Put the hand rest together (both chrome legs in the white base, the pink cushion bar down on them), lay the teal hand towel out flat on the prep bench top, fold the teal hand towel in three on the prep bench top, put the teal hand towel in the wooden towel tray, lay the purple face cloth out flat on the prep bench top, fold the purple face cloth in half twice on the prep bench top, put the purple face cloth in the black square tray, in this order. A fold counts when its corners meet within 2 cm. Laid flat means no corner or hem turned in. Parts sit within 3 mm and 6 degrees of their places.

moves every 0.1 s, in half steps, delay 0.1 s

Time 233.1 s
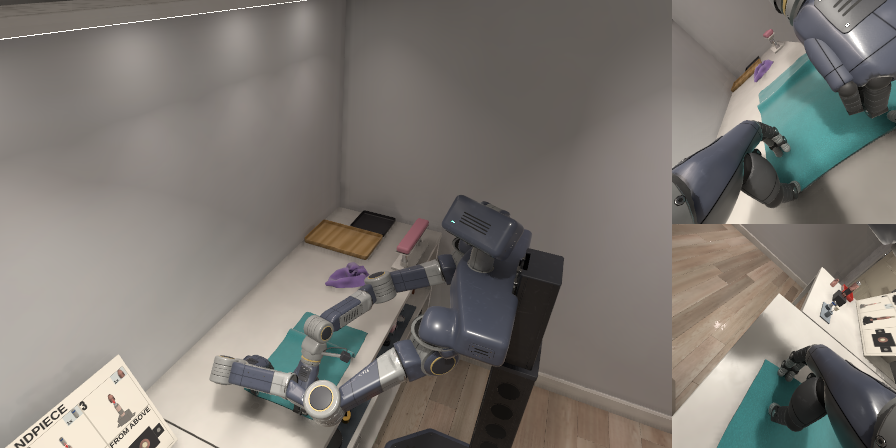C530 R484790475506599510453512412041t515519624i524575625m507574625r490540566l479539559e543738551 L447789493505599511455512412044t515484624i524425625m507425625r490460566l479461559e497735434

R483504464496500504500i501502501 L483502467494500503500
R490504474496500504500m499502501e497490473 L488504478t500500501
R497504484 L494502487t500500501
R500504494 L498502491497500500500
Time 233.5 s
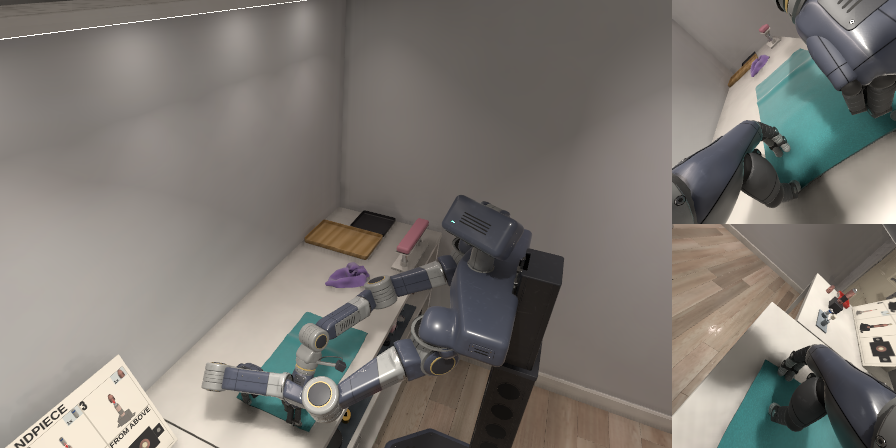C530 R480790467503600507453507412041t515519624i524574625m507575625r490540566l479539559e542736543 L443790485504600508454508411042t515482624i524425625m507425625r490460566l479461559e496732435

hold
hold
Ri500503500
Rt500498500i500506500m500504500 L503502500t499506500i500497500m500497500
R501498501i500507500 L503498500t499507499
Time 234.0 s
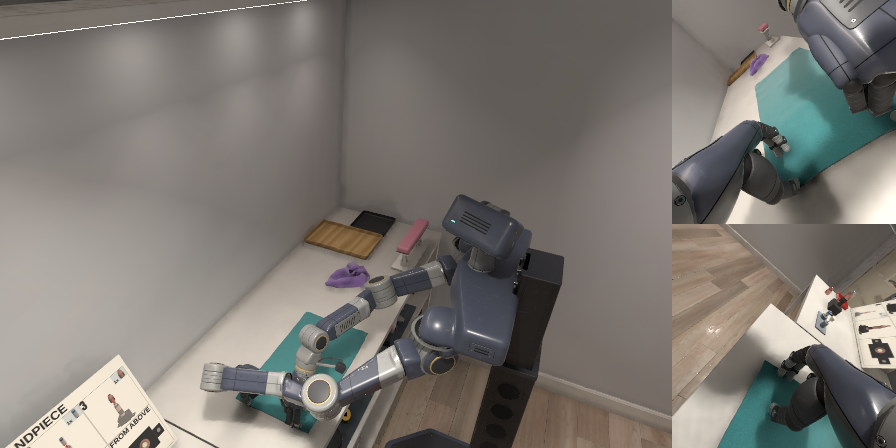C530 R480790466502600506453507412041t515519624i524574625m506575625r490540566l479539559e542736543 L442790484504600506454507411040t515480625i524425625m507425625r490460566l479461559e496732436

R501492501t500498500i500507500m500505500 L504494499t499507499
R504482502 L503482497
R506472503m500501500 L504470502t500503500
R507464507i500498500m500498500 L508462509t500499500
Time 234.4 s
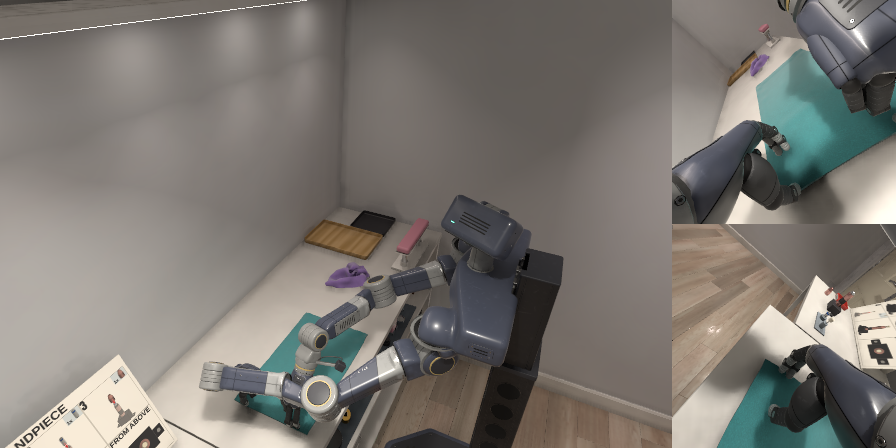C530 R480788466503600507453507412048t515517624i524581625m506580625r490540566l479539559e542735543 L442787484504600506454507411049t514487624i524423625m507422625r490460566l479461559e496731435

R512460513i500496500 L509462516499500501500t501497500
R516466521496498501500 L509468525497500503500e497484497
R520474525494498503500 L511474533496500504500
R523478528494498503500 L514480536494500503500
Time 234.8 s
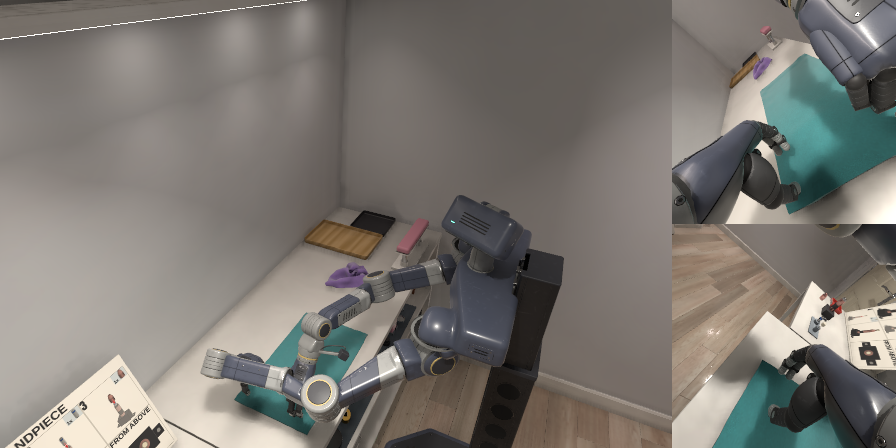C530 R482780470502600505454505411046t515517624i524578625m506578625r490540566l479539559e541734548 L443780488502600505454505411047t515485624i524423625m507422625r490460566l479461559e496729433

R525482531494498503500e508508547 L517482536494500503500
R527488533496498501500 L516486539496500504500
R527492533496498501500 L518490541497500503500
R527498533 L516496542
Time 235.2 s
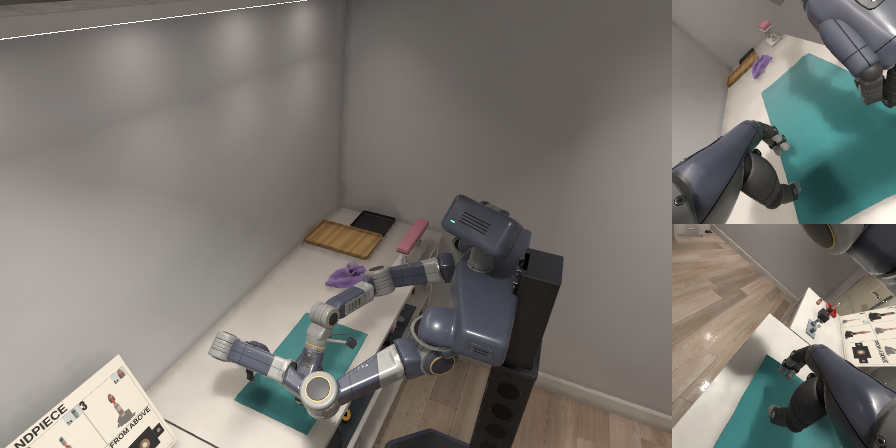C530 R487777476500600501455501411046t515517624i524578625m506578625r490540566l479539559e543737559 L446777496500600501454501411047t515484624i524423625m507422625r490460566l479461559e495727434

R527502533 L515500543
R524504532 L515502540
R522504534 L514502536
R522506531 L514504533e495498515
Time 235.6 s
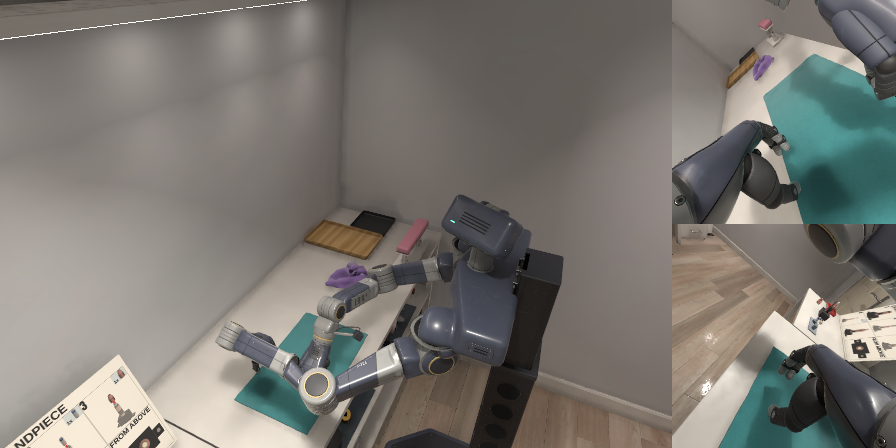C530 R492777483499600500455500411046t515517624i524578625m506578625r490540566l479539559e547741567 L449777505500600500454500411047t515484624i524423625m507422625r490460566l479461559e495728438

R518504526 L513504529
R513502518e508500517 L509502519
R511502509 L507502510
R507500505
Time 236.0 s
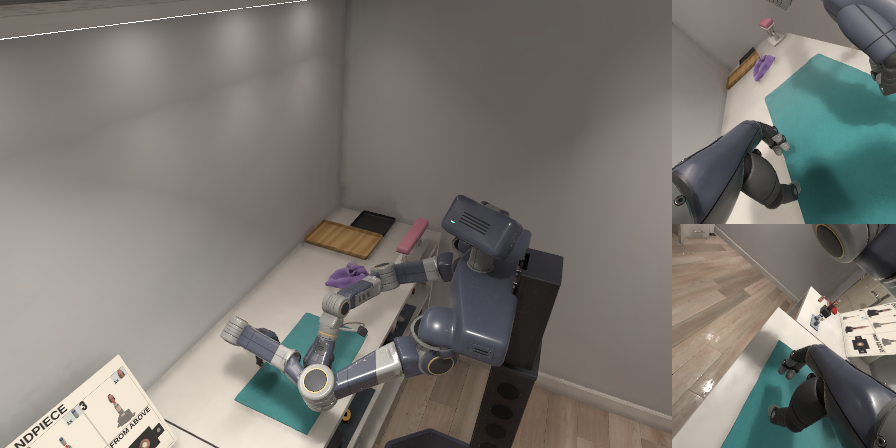C530 R495779488499600500455500411046t515517624i524578625m506578625r490540566l479539559e550743573 L450778511500600500454501411047t515484624i524423625m507422625r490460566l479461559e494728440

L504500502
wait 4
L504496502
R504500502
L503498503
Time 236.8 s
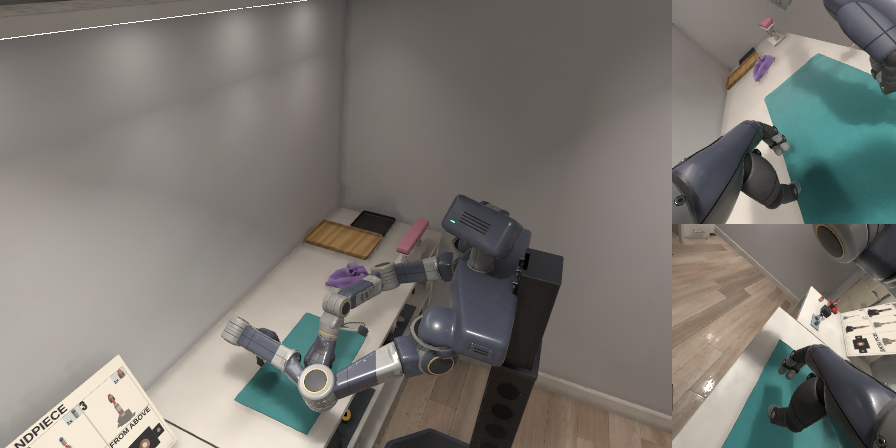C530 R495779488500600500455500411046t515517624i524578625m506578625r490540566l479539559e550743574 L451779511500600501454501411047t515484624i524423625m507422625r490460566l479461559e494728440

hold
hold
R501498501
R501500501
R504502502 L503502500
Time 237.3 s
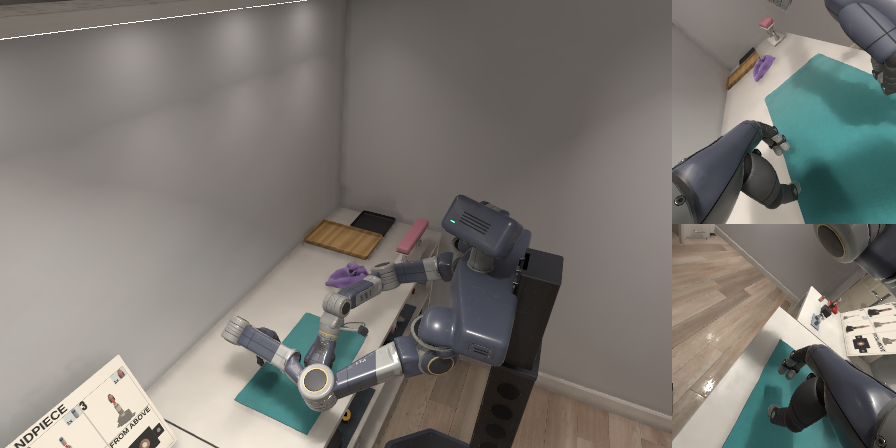C530 R495779489500600500455500411046t515517624i524578625m506578625r490540566l479539559e550743574 L451779511500600501454501411047t515484624i524423625m507422625r490460566l479461559e494728440

R504508502 L504508499
R504516502 L504516499
R503522500 L504522499
R503524500 L504526502
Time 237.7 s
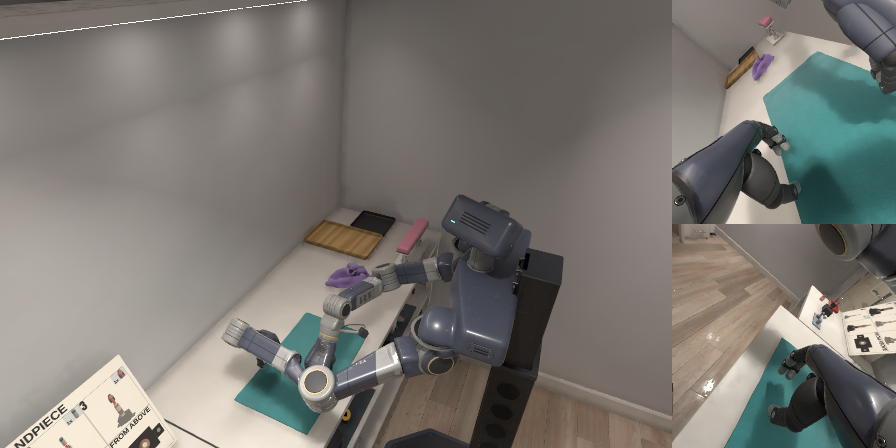C530 R496782489500600500455500411046t515517624i524578625m506578625r490540566l479539559e551745574 L451781511500600501454501411047t515484624i524423625m507422625r490460566l479461559e494729440

R504526502 L504526502
R503526503 L503526500
R501524501 L503524500
R503520500 L503520503
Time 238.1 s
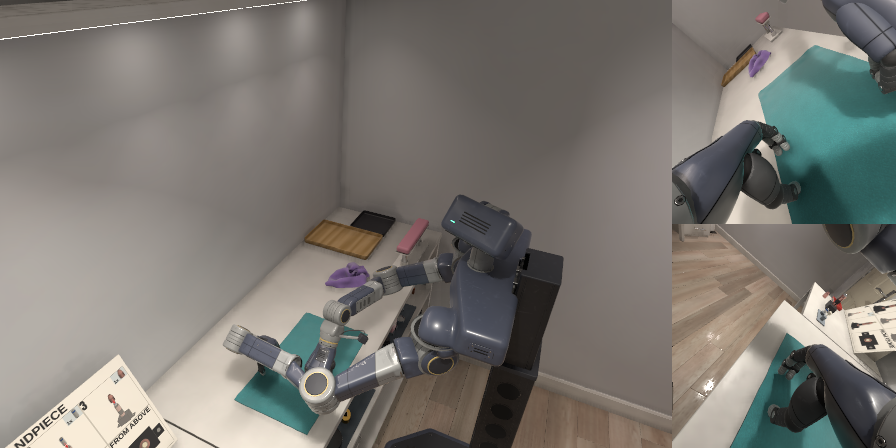C530 R496788489500600500455500411046t515517624i524578625m506578625r490540566l479539559e553747573 L451788511500600501454501411047t515484624i524423625m507422625r490460566l479461559e495732441

R503516500 L503516503
R503512500 L504510502
L503506500
hold
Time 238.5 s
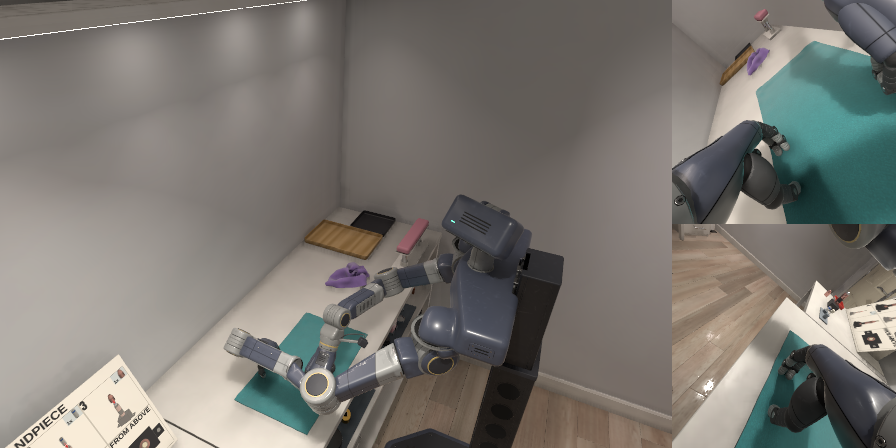C530 R496791489499600500455500411046t515516624i524577625m506577625r490540566l479539559e554749573 L451790511500600501454501411047t515485624i524423625m507423625r490460566l479461559e495734442

Lt500499501m499500501
Lt500498501
hold
Rt500504500i500495500m500495500 Lt500494500i500504500m500505500
hold
R501504501i500495500 Li500505501m500505500
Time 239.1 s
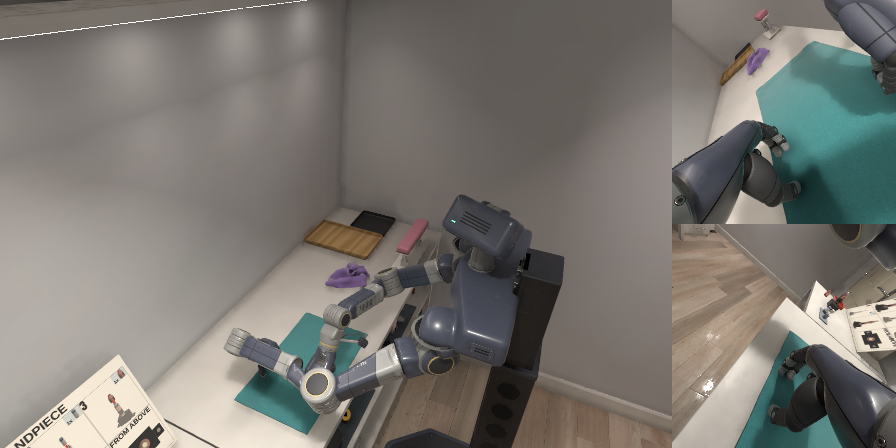C530 R496791489499600500455499411043t515517624i524575625m506575625r490540566l479539559e554749573 L451790511500600501454501411044t515484625i524424625m506425625r490460566l479461559e495734442

Rt500504500i500495500m500495500 Lt500494499i500504500m500505500
Ri500495500 Li500505500m500505500
Rt500504500i500495500m500496500 Lt500495500i500506500m500505500
Rt500504500i500495500m500496500 Lt500496500i500505500m500505500
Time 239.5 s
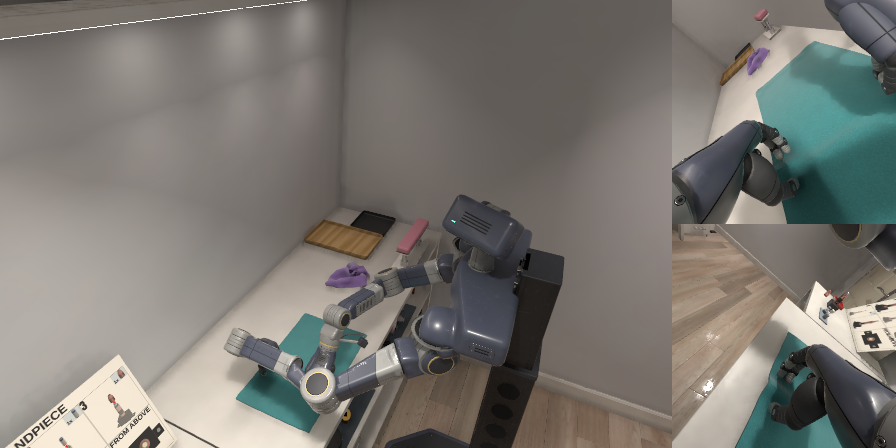C530 R496791489499600500455499411035t515520624i524570625m506570625r490540566l479539559e554749573 L451790511500600501454501411035t515479624i524429625m506430625r490460566l479461559e495734443

Rt500505500i500495500m500496500 Lt500496500i500506500m500505500
Ri500495500m500496500 L503506497t500495500i500506500m500505500
Rt500505500i500494500m500496500 Lt500495500i500506500m500505500
Rt500505500i500494500m500496500 Lt500495500i500506500m500505500
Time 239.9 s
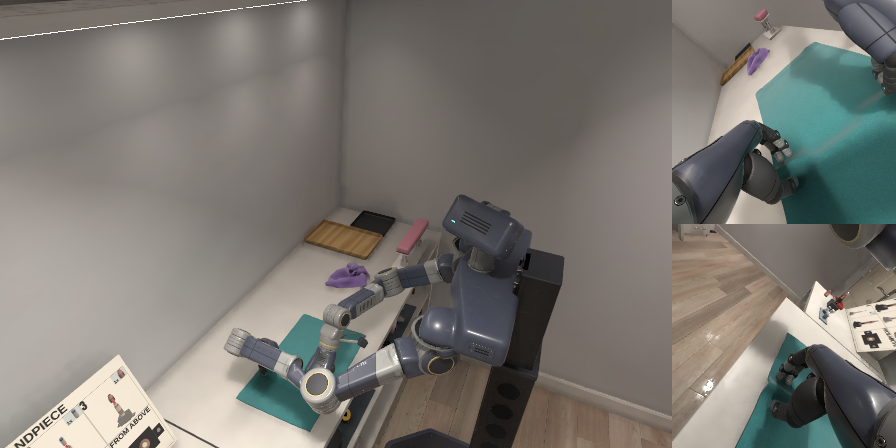C530 R496791489499600500455499411027t515524624i524565626m506566625r490540566l479539559e554749573 L451790511500600501454501411026t515477625i524435626m506436625r490460566l479461559e495734442

Rt500505500i500494500m500496500 Lt500494500i500507500m500505500
Rt501506500i500494500m500496500 Lt500494500i500507500m500505500
Rt501506500i500494500m500496501 Lt500493500i500507500m500505500
Rt500506500i500493500m500496501 Lt500493500i500508499m500505500
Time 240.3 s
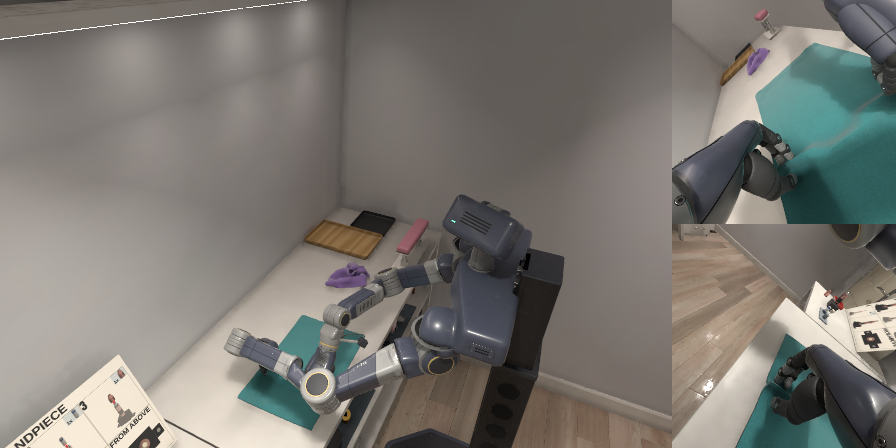C530 R496790489499600500455499411016t515529625i524558626m506561625r490540566l479539559e554749573 L451790511500600501454501411015t515472625i524442626m506442625r490460566l479461559e495734442

Rt500506500i500493500m500495500 Lt500493500i500508499m500505500
Rt500506500i500493499m500494500 Lt501492500i500507499m500505500
Rt500507499i499493498m500494499 Lt501491499i499505499m500506500
Rt500508499m500494499 Lt500496499i499504499m500506500
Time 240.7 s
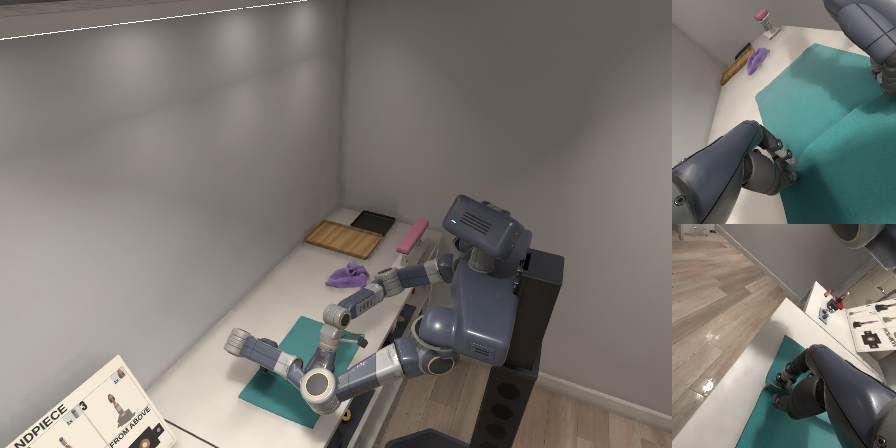C530 R496790489499600500455499411005t515533625i525552626m506555626r490540566l479539559e554749573 L451790511500600501454501411005t515468626i525450626m507447626r490460566l479461559e495734442

Rt500503499i499498499m500494499 Lt500492498i499502499m500502499
Rt500503499m500494499 Lt501487497i498505499m499504498r500500499l500500499
Rt500506499m500498499 Lt501482495i498506497m499505496r500500497l500500497
Rt501511498i499495499m499497498r500500499 Lt502482495l501500497
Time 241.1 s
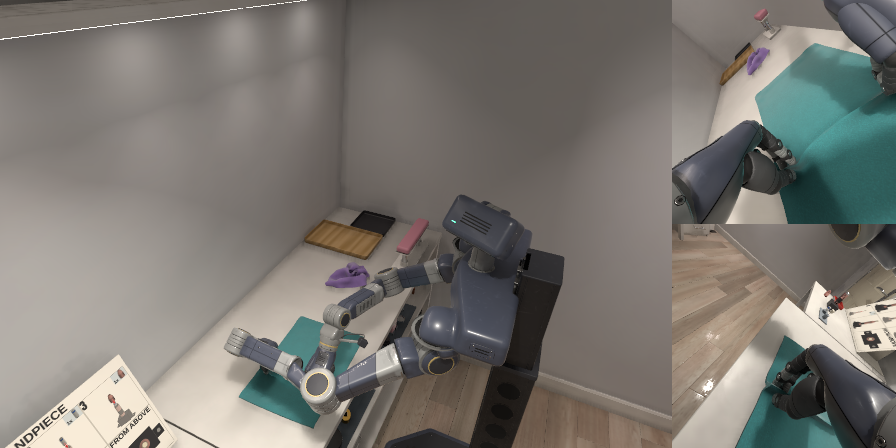C530 R496790488499600500455499411004t515533625i524552626m507552626r490540566l479539559e554749573 L451790511500600501454500411002t515467626i524450626m507449626r490460566l479461559e495734442

Rt501515496i498493498m499496497r500500497l500500498 Li498507498r500500497
Rt501516495i498492497m499494497l501500497 Lm499506497r500500497l501499498
Rt501516495r500500497 Ll500500498
Rr500500497l501501497 Lr500500497l500500498
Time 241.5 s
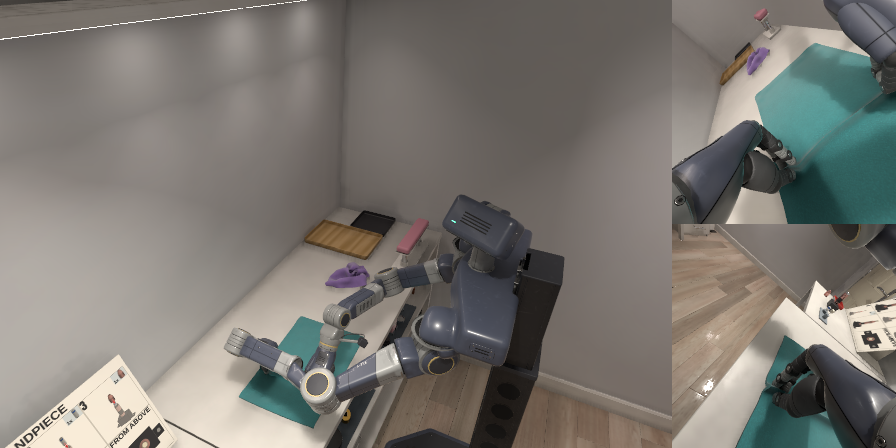C530 R496790489499600500455500411002t515534625i525551626m506553626r490540563l479539557e554749573 L451790511500600500454500411001t515466626i525451625m506449625r490460562l479460556e495734442

R503502500m500493497r500500497 L504504502r500500497l500500498
R503498500r500500497l500500498 L503502503l500499498
R503490503r500500497l500500498 L504494504t502483495r500499497l500499498
R504478504l500500498 L505480509l500499498
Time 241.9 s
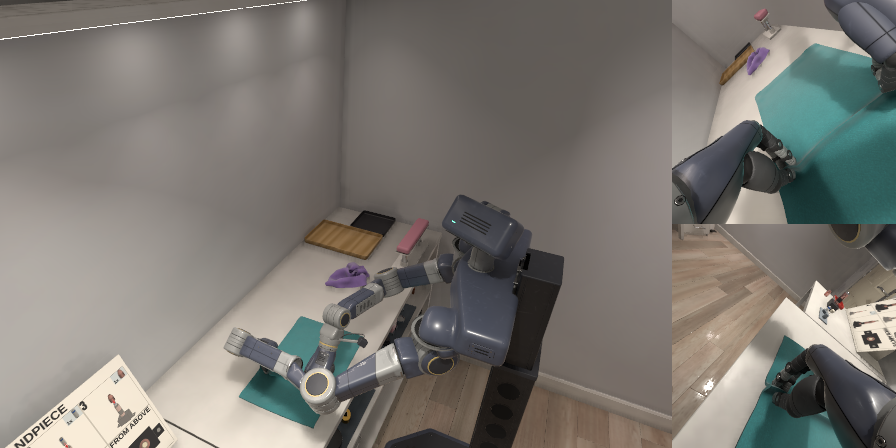C530 R496790489500600500455500411002t515534625i525551626m507553626r490540560l479539554e553749573 L451790511500600500454500411001t514466626i525451625m506449625r490460559l479460553e495734442

R505468506r500501497l500501498 L508466512
R508460512e494480514 L509458513r500499499l500499499e493478501
R512458516l500501499 L509456513
R512460516r499501499l500501499 L513458515r500498499
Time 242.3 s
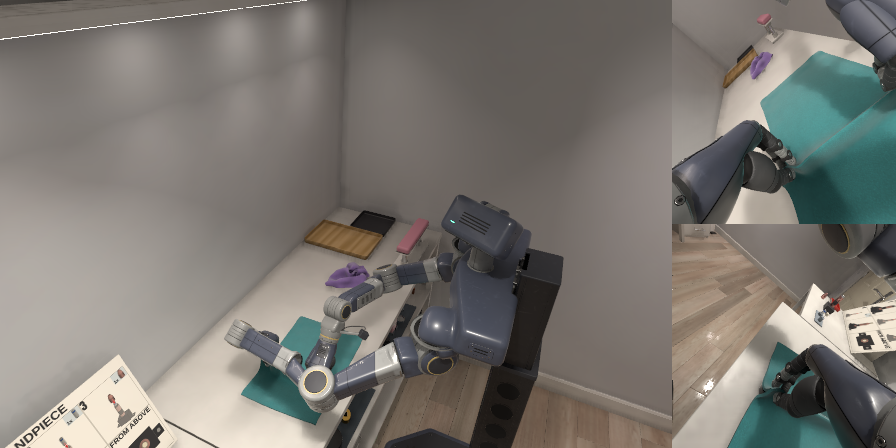C530 R496783491499600500455500411001t514535625i525551626m507552626r490541557l479540552e553746575 L452783514500600500454500411000t514466626i525451625m506449625r490459557l478459551e494731442

R513460518 L518460516
R515460519r499501499l500501499 L516460518
R514462522r500502499 L516462521
R514466525 L516464526
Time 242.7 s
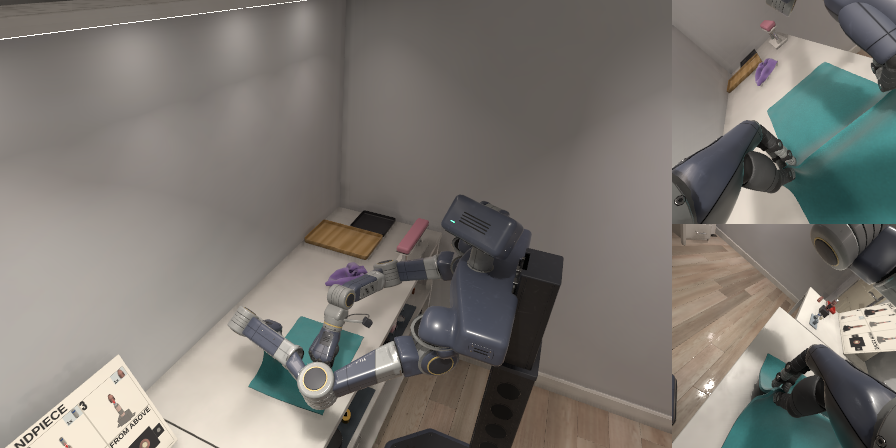C530 R499774495499600500455500411001t514536625i525551626m507552626r490542556l478542551e553744578 L455774517500600501454501411000t514465626i525451625m506449625r490457556l478458551e494728442

R514468528499500501500 L514468530499500501500
R517470531496500501500 L515472532e492478521
R520474531496500501500 L517474533499498501500
R520478534496500501500 L521476535
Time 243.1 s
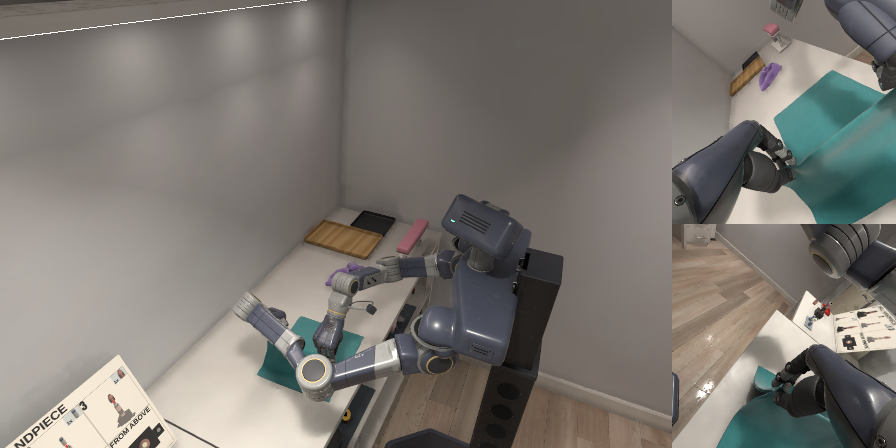C530 R502767501499600498455497411001t514536625i525551626m507552626r490543556l478542551e555743583 L457767524500600500455499411000t514465626i525451625m506449625r490457556l478458551e492724444

R519480536496500501500e521502532 L522478537497500500500
R521480538496500501500 L521480535496500501500
R519482539494500503500 L521486535497500503500
R519488539493498504500 L521488538497500503500
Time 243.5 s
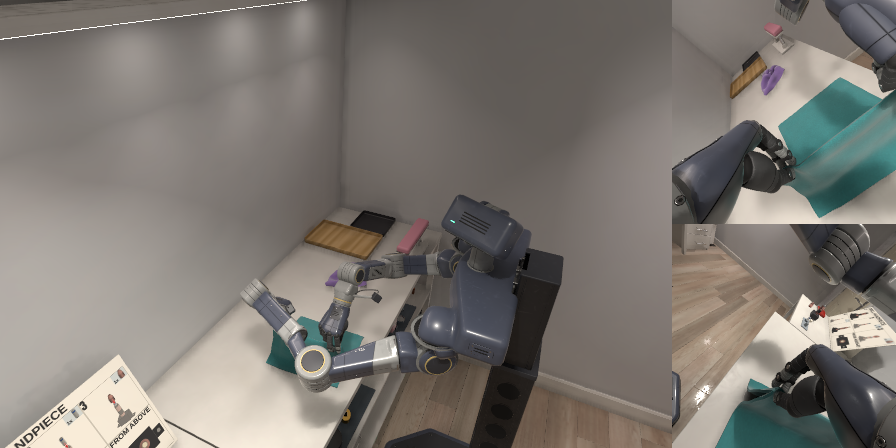C530 R506763509497600494455494411001t514536625i525551626m507552626r490543556l478542551e560743590 L462763532499600497455497411000t514465626i525451625m506449625r490457556l478458551e491721449

R519492539493498504500 L522490539497500503500e495486534
R521496538493500504500 L522496539497500503500
R521500538493500504500 L522502539497500503500
R521506538491500505500 L523502541496498501500
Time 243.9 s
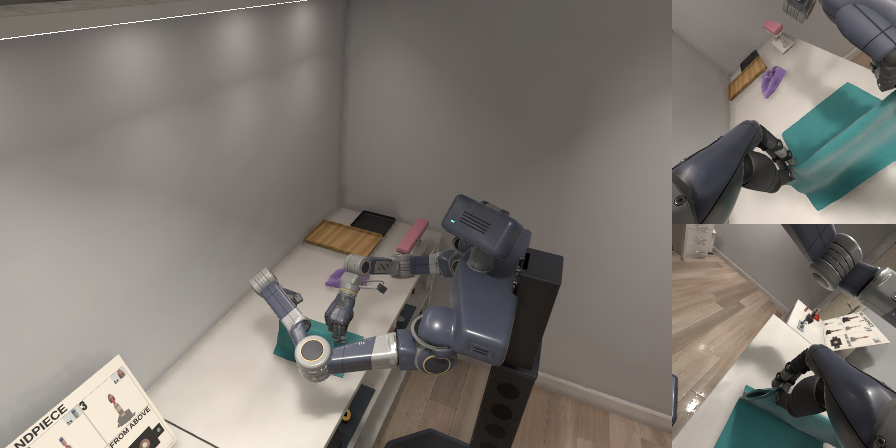C530 R510762517494599488456487411001t514536625i525551626m507552626r490543556l478542551e569748596 L466762540497600495455494411000t514465626i525451625m506449625r490457556l478458551e491719455

R521510538490500504500 L523504541494498503500
R521512541490498504500 L521510538496500504500
R521516541491498505500e555528510 L518512538496500504500e504492537
R521518538491500505500 L517516536494500503500
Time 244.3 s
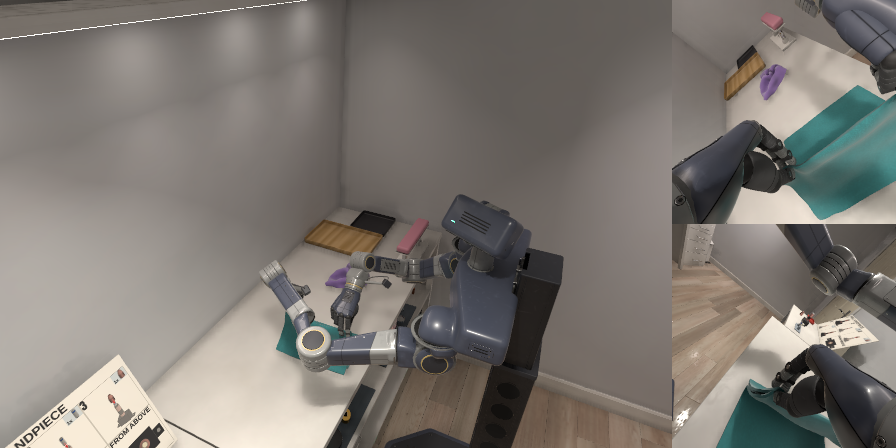C530 R514764526490598481457478412001t514536625i525551626m507552626r490543556l478542551e581755598 L470764549495599491456490411000t514465626i525451625m506449625r490457556l478458551e491719463

R521518535490500504500 L518518535494500503500
R520522534488498505500 L518522535496498504500
R517526531488498505500 L515526532496498504500
R516528529488500505500 L516530529494500503500
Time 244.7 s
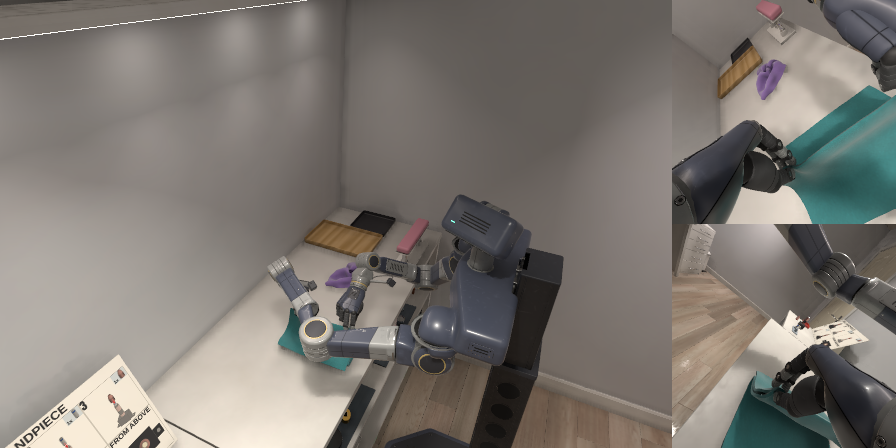C530 R518769533486595473459469414001t514536625i525551626m507552626r490543556l478542551e594763598 L474769557493599486457485411000t514465626i525451625m506449625r490457556l478458551e492718471

R516532529488500505500 L514530525494500503500
R514534525488498505500 L513530523496500504500
R513534523490498504500 L512532522496500504500
R513536520493500504500 L512536519
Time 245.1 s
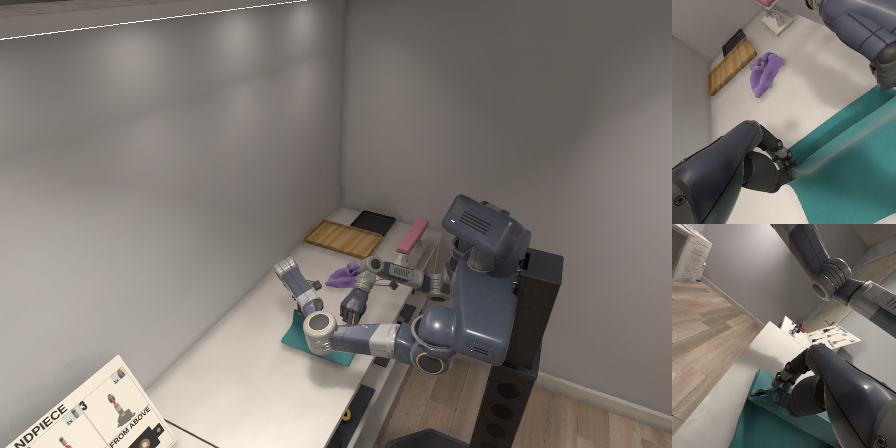C530 R520776539482591464461460417001t514536625i526552626m507552626r490543556l478542551e605770592 L476776563491598482457480412000t514465626i524451625m506449625r490457556l478458551e495720479

R512536519494500503500 L509534516497498503500
R509534516494498503500e519510485 L508532515497498503500e513504529
R505528512494498503500 L508526512497500503500
R502518509 L505514506
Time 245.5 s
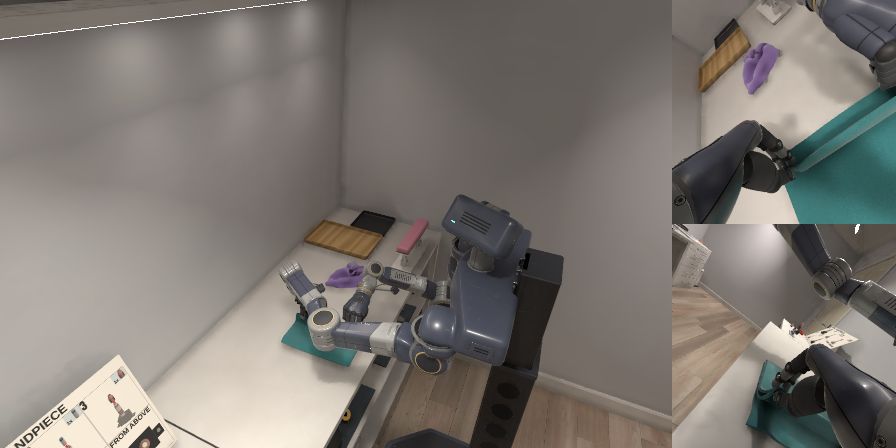C530 R522784543480589459462454420001t514536625i526552626m507552626r490543556l478542551e611774586 L478784567490597479458477412000t514465626i524451625m506449625r490457556l478458551e498722485

R503508506 L504506502
R503502500500500500500
L501500499
hold
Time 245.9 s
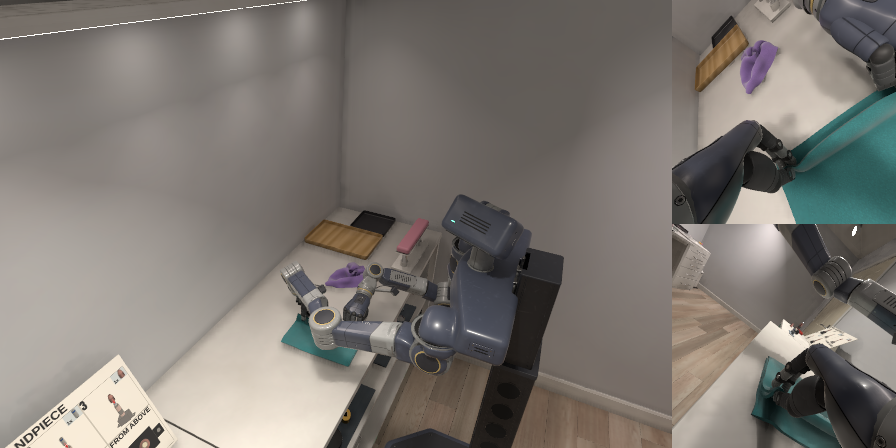C530 R523785545480588458462453420001t514536625i526552626m507552626r490543556l478542551e612775585 L478785568489597479458476412000t514465626i524451625m506449625r490457556l478458551e498723486

hold
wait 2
R500500497 L500498494
R499500496
hold
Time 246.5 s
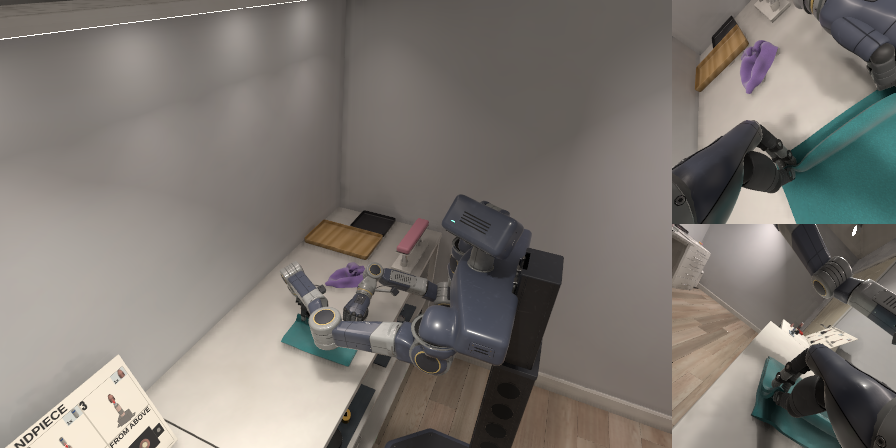C530 R522785544480588458463453420001t514536625i526551626m507552626r490543556l478542551e612775585 L478785568489597479458476412000t514465626i524451625m506449625r490457556l478458551e498723486

hold
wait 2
R504500502 L503500503
R505502506 L505502509
R507504510 L508504509
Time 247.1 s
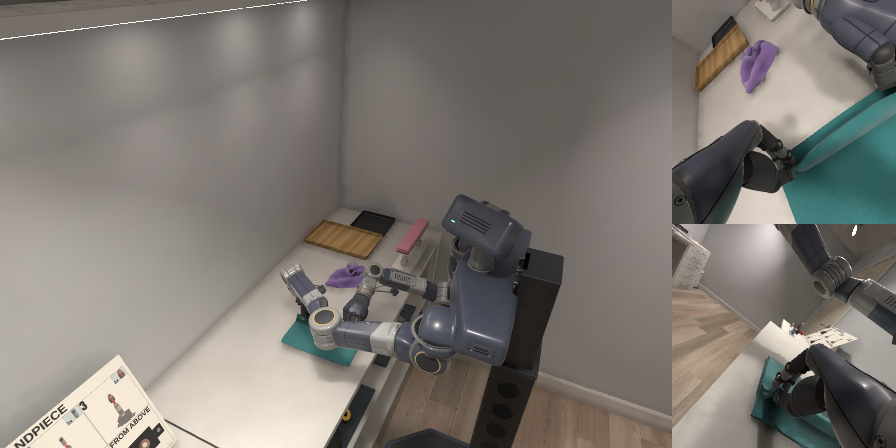C530 R523785545480588458462453420001t514536625i526551626m507552626r490543556l478542551e612775585 L478785568489597479458476412000t514465626i524451625m506449625r490457556l478458551e499723486

R507504510 L507504507
R506502503 L504502504
hold
R501500499
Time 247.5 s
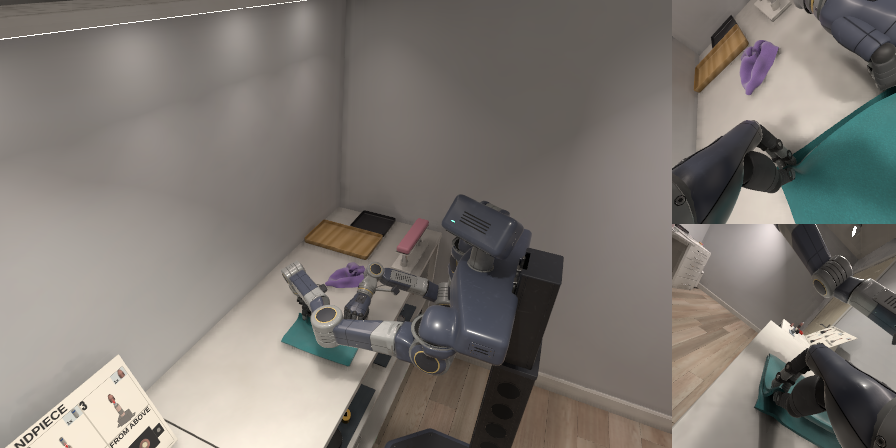C530 R524786547480588458462453420001t514536625i526552626m507552626r490543556l478542551e613775584 L479786570489597479458476412000t514465626i524451625m506449625r490457556l478458551e500723489

hold
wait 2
R503500500t502511496i497494498m499496497r500500501l500500501 L503500500t502486496i498504499m500504498r499500500
R504500502504500499500t501501498i499504500m499505499r500499502l500500503 L504500502501500499500t501497498i500494501m501494500r500501502l501502502
R505502506509500498500t501490500i499515500m500515500r500498505l501498506 L507500505506500497500t501508499i500483501m500483500r500502507l500501504
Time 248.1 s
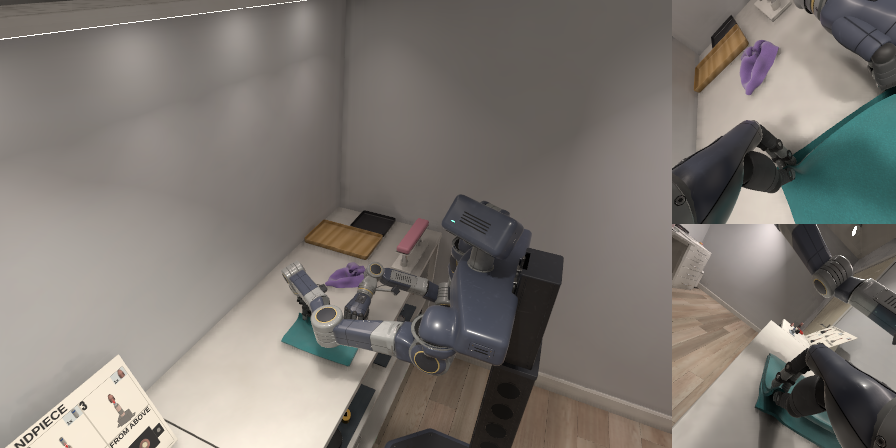C530 R524786547480588458463453420001t514536625i525552626m507552626r490543556l478542551e613775584 L479786570489597479458476412000t514465626i525451625m506449625r490457556l478458551e500723489

R507502510512500495500t501486500i500518500m500518500r500497508l501498507 L508500509507500496500t501512499i501478501m500481500r500502509l500502505
R506500513513502494500t501486500i499516499m500515500 L508500512509500495500t500513499i500481498m500485500l500501504
R508500515513500494500t500493500i499508499m500507500r500499505l500499503 L509498513510500496500t500507500i499490499m500494500r500500504l500500502
R509500516513500494500t500498500m500502500 L509498510509500498500i499497499l500500502
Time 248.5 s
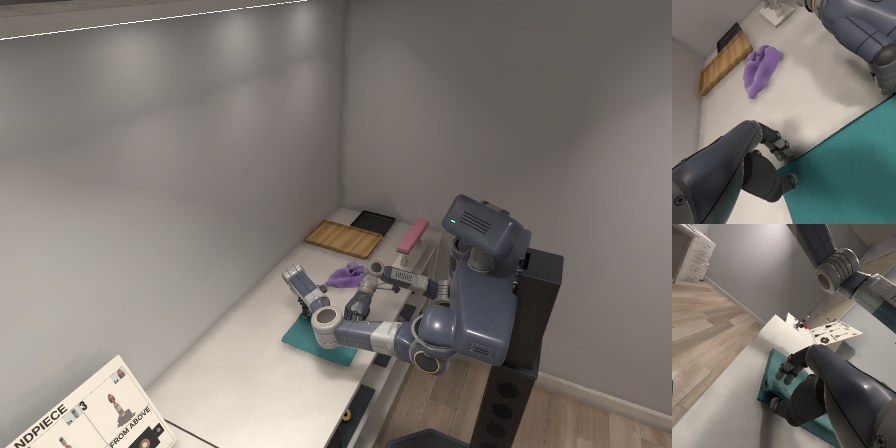C530 R525787549483592465461461417030t515524624i525569626m506570625r490540564l479540558e613774587 L481787573492598484458482411029t515475624i525431626m506430625r490460565l478461556e500725489

R509498513513500494500 L510496508507500496500
R509494513513500494500e494482527 L508494509507500496500l500500502
R508488509513500494500 L508490509507500496500
R505482506510500496500 L507484505506500497500l501500501
